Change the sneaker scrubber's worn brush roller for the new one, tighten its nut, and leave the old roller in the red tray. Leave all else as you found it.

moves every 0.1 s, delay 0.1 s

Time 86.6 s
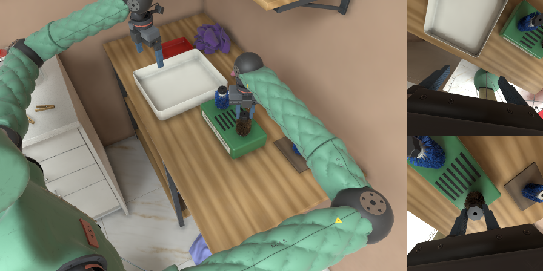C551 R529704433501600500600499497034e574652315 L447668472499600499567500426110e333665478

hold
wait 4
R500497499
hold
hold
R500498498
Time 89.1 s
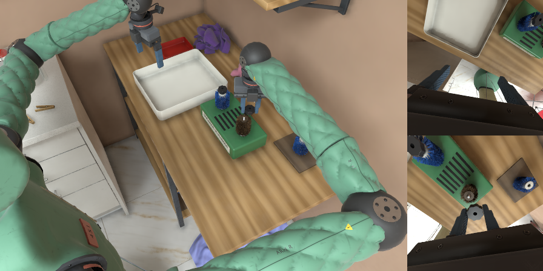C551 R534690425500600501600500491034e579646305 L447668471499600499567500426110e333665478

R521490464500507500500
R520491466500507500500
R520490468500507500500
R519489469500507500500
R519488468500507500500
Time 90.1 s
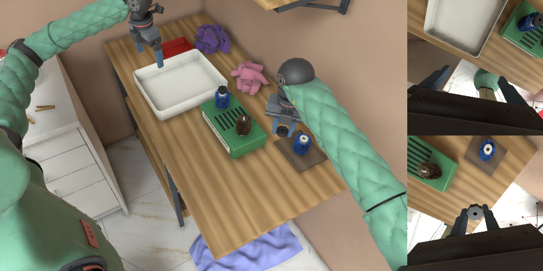C551 R554679391501600501594499465034e586642268 L447668471499600499567500426110e333664477

R518485466500506500500
R518487465500507500500
R517486466500506500500
R517486466499506500500
R515487469499506500500
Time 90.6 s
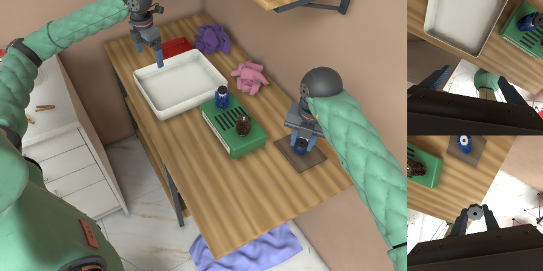C551 R563672373501600501589500455034e586639249 L447668471499600499567500426110e333664477

R511489473500505500500
R508492479500503500500
R506495484500502500500
R503497491
hold
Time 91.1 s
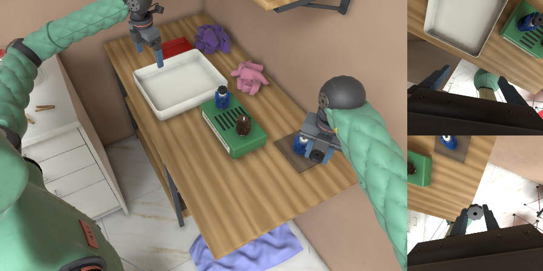C551 R567668362501600501586500449034e585639240 L447668471499600499567500426110e332664477

hold
hold
hold
Le500493502
Re500498504 Le497484502
Le497481502
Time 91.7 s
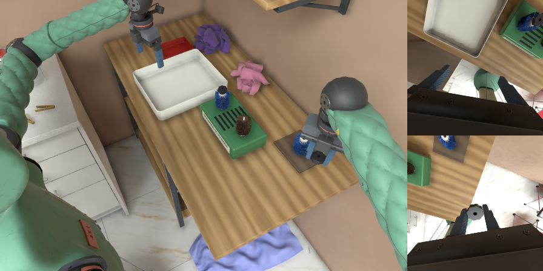C551 R567668362501600501586499449034e585638239 L447668471499600499567500426110e331660478

Le497482501
Le498485501
Le498484501
Le499485501
Le500485501
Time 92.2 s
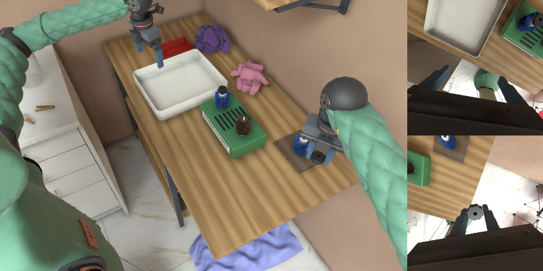C551 R567668362501600501586499449034e585637239 L447668471499600499567500426110e328652477

Le500485501
Le500486501
hold
hold
Re500502505 Le501483501
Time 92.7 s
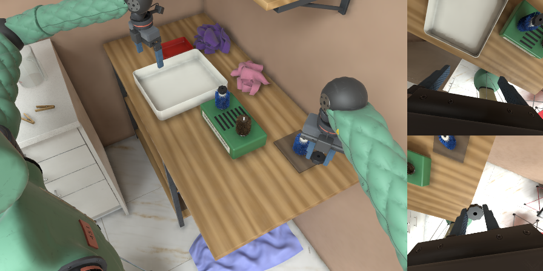C551 R567668362501600501586499449034e585637239 L447668471499600499567500426110e325645477

hold
Re500502505 Le500479500
Le502482500
Le502484500
Le502485500
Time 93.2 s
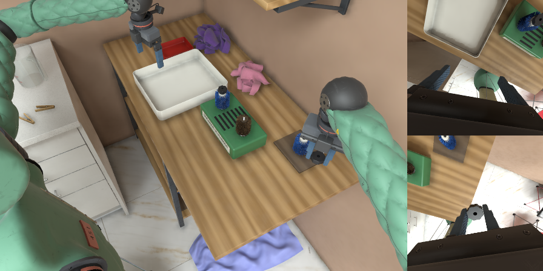C551 R567668362501600501586499449034e585637239 L447668471499600499567500426110e323636476

Le502486500
Le503486500
Le504486500
hold
hold
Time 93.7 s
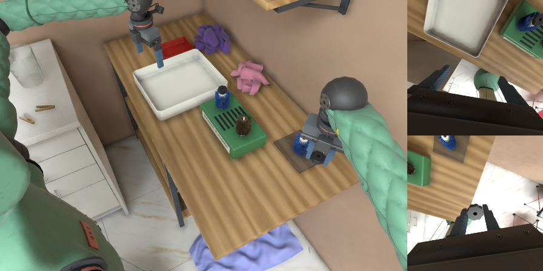C551 R567668362501600501586499449034e585637239 L447668471499600499567500426110e322628475

hold
L506500496500501500474
L513501493
L522503489500502500500
L528506486500503500500e533494511
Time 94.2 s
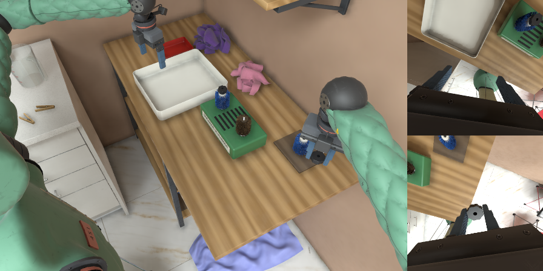C551 R567668362501600501586499449034e585637239 L451669470499600499566500425091e325628476

L533509483501504500500e539494512
L535509481501504500500e542496512
L536510480500504500500e544497511
L537511479500504499500e544498510
L537513480500504499500e545501509
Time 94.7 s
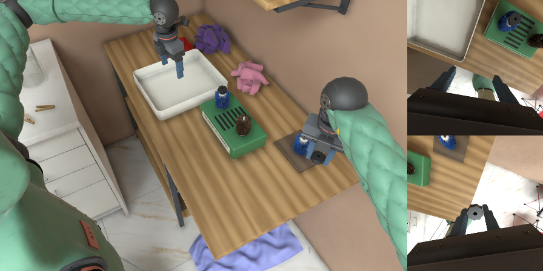C551 R568668362501600501586499449034e585637239 L469674461499600499561500421084e342625480

L538514481500504500500e547502508
L539514481500504500500e550501506
L538514481500504499500e548502504
L537514481500504499500
L536515481500503500500
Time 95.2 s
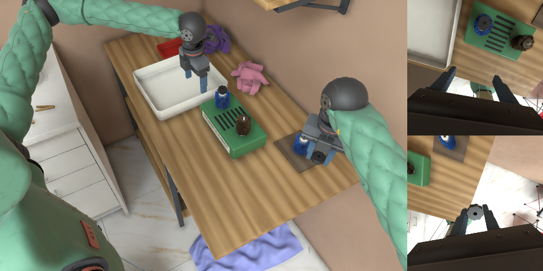C551 R568668362501600501586500449034e585637239 L489682451499600499555500417084e364624483

L536513483500503500500
L537512483500504499500
L537513484501504499500e546505497
L536514485501503499500e547505495
L536515484500503499500e546508494
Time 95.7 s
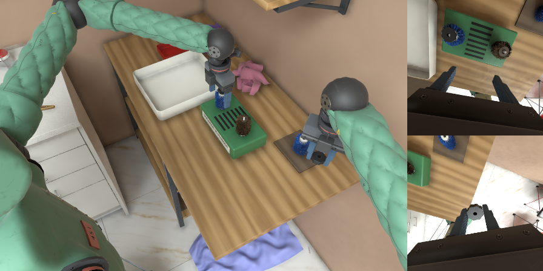C551 R568668362501600501586500449034e585637239 L509690441499600500550501413084e387626482

L535516484500503499500e545511493
L531514487500503500500e539510493
L526511490
L518508493500501499500
L513506494500501499500
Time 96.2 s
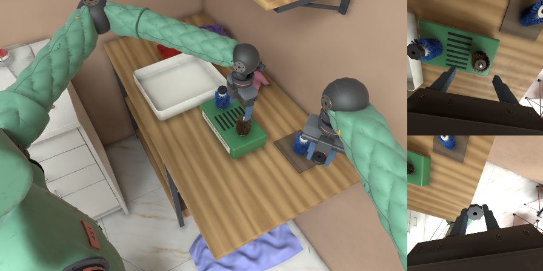C551 R568668361501600501586500449034e585637239 L525698434499600500546500411084e406629478

L506502497
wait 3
L499499500
L498499500
L498498500
hold
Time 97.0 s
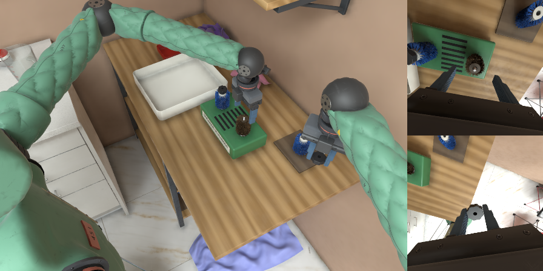C551 R568668361501600501586500449034e585637239 L528700433499600500545500411084e410631478

L498498500
hold
hold
L499501500
L500504501
L501509501
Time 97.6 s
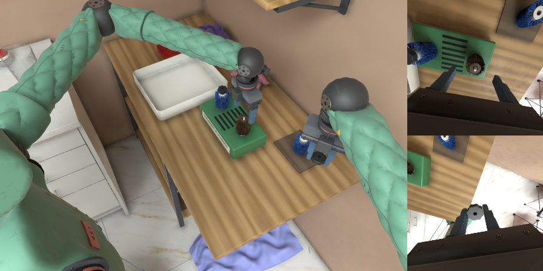C551 R568668361501600501586500449034e585637239 L528700433499600500545500411084e410631478

L501512501
L501515501
L500517501
L499518500e505509499
L498518500e505509499
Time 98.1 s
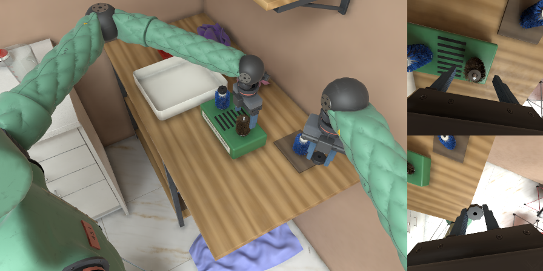C551 R568668361501600501586500449034e585637239 L529709434499600500545500411084e412635477

L498515500
L499513499
L499510499
L499506500
L498502500
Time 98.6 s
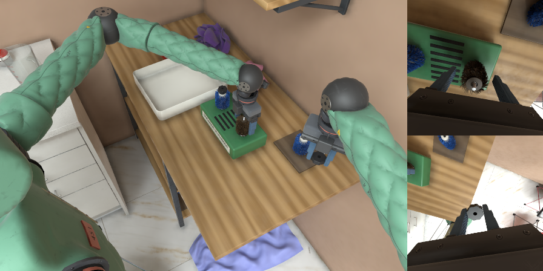C551 R568668361501600501586500449034e585637239 L529716433499600500545500411084e412638477

L498500500
hold
hold
L497499500500501499495
L496498500
L496498500
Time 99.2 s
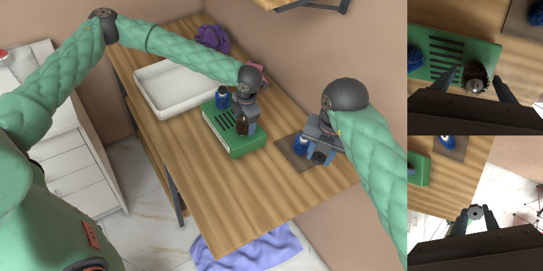C551 R568668361501600501586500449034e585637239 L528716433500600500545500410079e412639477

L498498500500500500495
hold
L499499500500500500495
hold
L498499500500500500495
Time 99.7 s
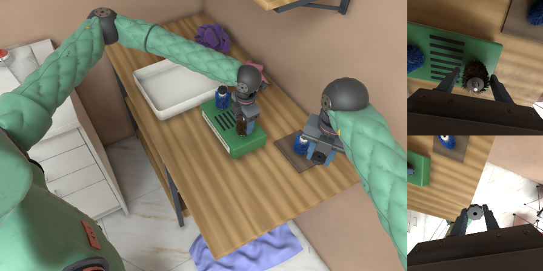C551 R568668361501600501586500449034e585637239 L528716433500600500544500410069e411639478

hold
L499498500500500500495
L499498500
L499498500500500500495
hold
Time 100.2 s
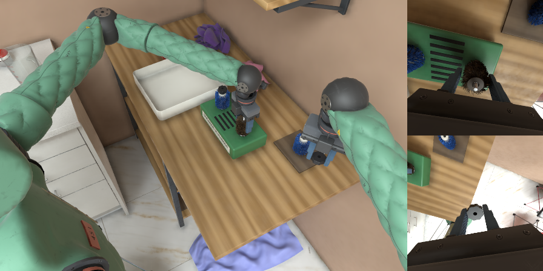C551 R568668361501600501586500449034e585637239 L528716433500600500544500410057e411639478

L498499500500500500495
hold
hold
L498497500
L499495500
L499493500
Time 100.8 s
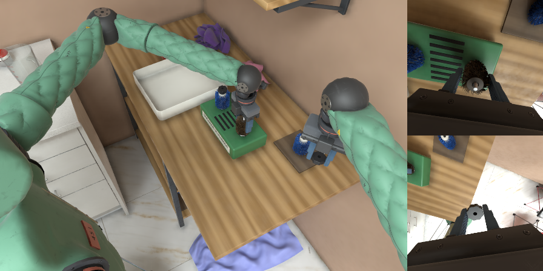C551 R568668361501600501586500449034e585637239 L528716433500600499544500410057e411639478

L499492500
L499492500
L499492500
L499492501
L499491500
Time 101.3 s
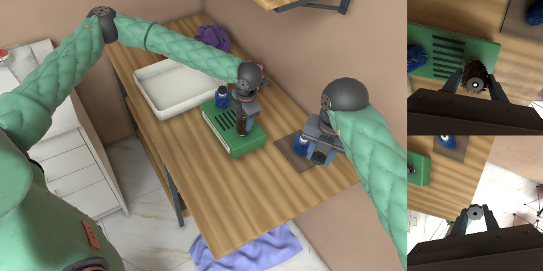C551 R568668361501600501586500449034e585637239 L528713433499600499544500410057e411637478

L499491500
L499492500
L499493500
L500492500
L500492500
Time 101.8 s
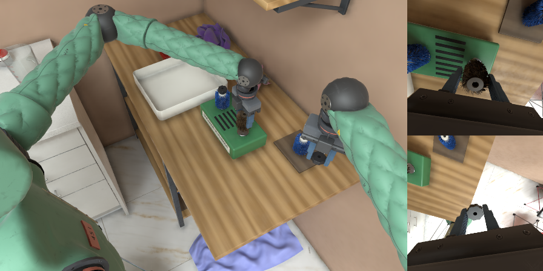C551 R568668361501600501586500449034e585637239 L528710433499600500544500410057e411636478

L499493500
L499493500
L499493500e503497499
L498493500
L498492500
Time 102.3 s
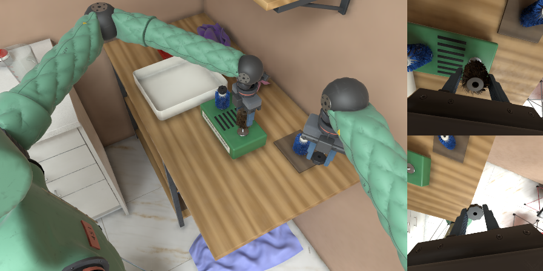C551 R568668361501600501586500449034e585637239 L528706433499600500544500410057e411633478

L498492500
L498492500
L498493500
L499493500
L499493500
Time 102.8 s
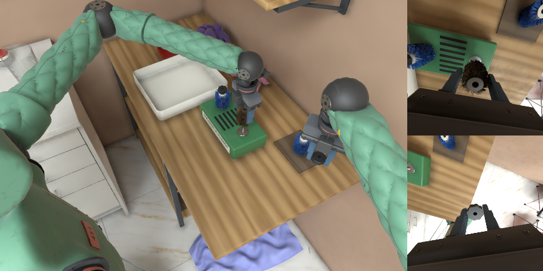C551 R568668361501600501586500449034e585637239 L528703433500600499544500410057e410632478

L498492500
L498492500
L498493500
L499493500
L499492500
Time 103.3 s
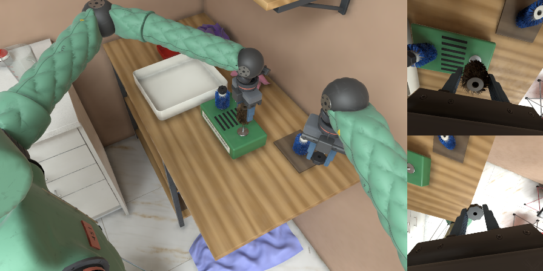C551 R568668361501600501586500449034e585637239 L528700433500600500544500410057e410631478

L498492500
L498493500
L498493500
L498493500
L498493500
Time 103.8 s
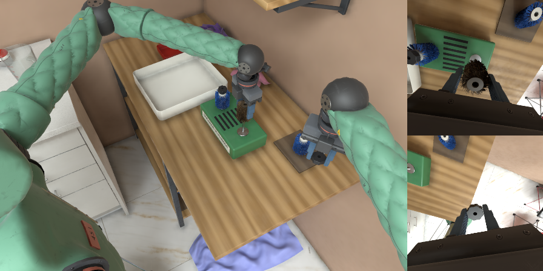C551 R568668361501600501586500449034e585637239 L528697434499600500544500410057e410630478

L498493499
L499493499
L499492500
L499492500
L498492500
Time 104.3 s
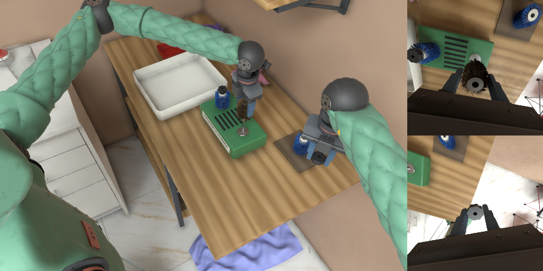C551 R568668361501600501586500449034e585637239 L528694433500600500544500410057e410628477

L498492499
L499492499
L499492500e506497498
L498492500
L498492500
